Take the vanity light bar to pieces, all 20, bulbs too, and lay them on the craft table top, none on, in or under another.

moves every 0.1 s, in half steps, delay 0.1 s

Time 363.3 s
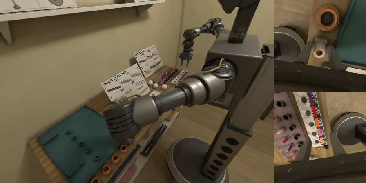C536 R608640535500600500579500439045e664555550 L478679363500600500421500561041e485573314

hold
hold
hold
hold
hold
L502500500
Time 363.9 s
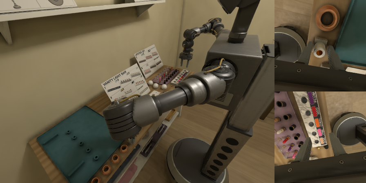C536 R608640535500600500579500439045e664555550 L478679363500600500421500561038e485573314

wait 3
L502494498
L502486500
L502474502
L502466504
L503460510
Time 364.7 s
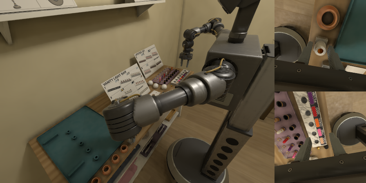C536 R608640535500600500579500439045e664555550 L478676363500600500421500561038e485572313

L503460520500500500505
L507468539500502500500
L510476555
L515486569500504500500
L519496573498504500500
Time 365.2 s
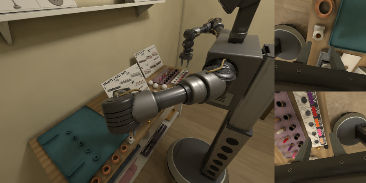C536 R608640535500600500579500439045e664555550 L480667370500600501421499561043e483568317

L521502576
L521502574500504500500
L521500574502504498503
L521498568
L517498551500502500500
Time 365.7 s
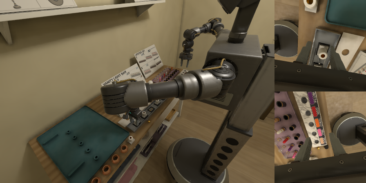C536 R608640535500600500579500439045e664554550 L485667389500600500423500564043e478569336

L510500533
L505500516500502500496
hold
hold
hold
